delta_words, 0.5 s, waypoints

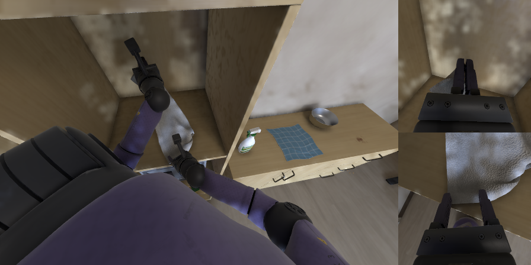R -91 485 229, -48 60 64, 80 0 60, 44. L -185 220 431, -43 -11 90, 90 1 43, 2. Head 35 55. Camera 1748, 0 82 57, 100 0 0

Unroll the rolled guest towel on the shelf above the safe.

R left 8 down 21 away 6 tipnear 1 ccw 2 tipright 1 L right 0 tipaway 0 close 1
